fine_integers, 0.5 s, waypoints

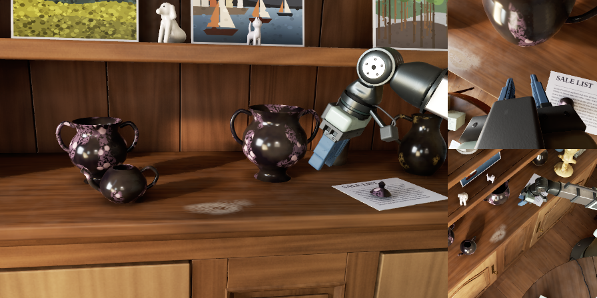R 569 503 82, 33 28 -90, 62 -78 -2, 36. Camera -176 817 297, 96 -14 -24, -13 -99 3
56880,50282,8201,-27511,-9531,-6269,3600

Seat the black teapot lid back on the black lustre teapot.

56348,36137,6447,-28670,-9121,-4566,3600
